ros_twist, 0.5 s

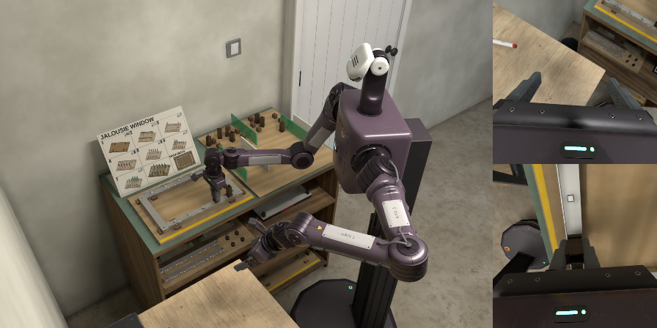R 585 -218 71, 0 1 -100, 53 -85 -1, 23. L 474 274 265, 56 -32 -77, -50 -87 0, 110. Base. Camera 502 1242 1425, -3 -78 -63, -100 5 -2

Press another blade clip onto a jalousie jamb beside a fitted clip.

right_twist: {linear: {x: -0.001, y: 0.000, z: -0.028}, angular: {x: 0.00, y: 0.00, z: 0.00}}
right_gripper: {position: 0.000}
left_twist: {linear: {x: -0.002, y: 0.000, z: 0.001}, angular: {x: 0.00, y: 0.00, z: 0.00}}
left_gripper: {position: 0.110}
cmd_vel: {linear: {x: 0.000, y: 0.000}, angular: {z: 0.000}}
